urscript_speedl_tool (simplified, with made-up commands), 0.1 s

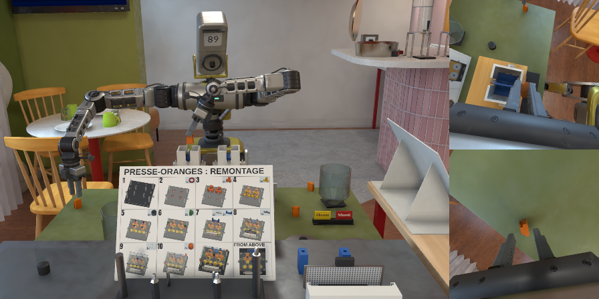R -628 692 1556, 0 100 0, 83 0 -56, 35. L -150 454 1591, -50 87 2, 3 -1 100, 14. Base. Camera 762, -1 31 95, 100 2 0

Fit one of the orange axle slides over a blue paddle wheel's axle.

right: speedl(in_tool([0.000, 0.000, 0.000, 0.00, 0.00, 0.00]), a=5)
right: rq_move(174)
left: speedl(in_tool([-0.001, -0.006, 0.017, 0.05, -0.01, 0.03]), a=5)
left: rq_move(237)
set_base([0.000, 0.000, 0.00])
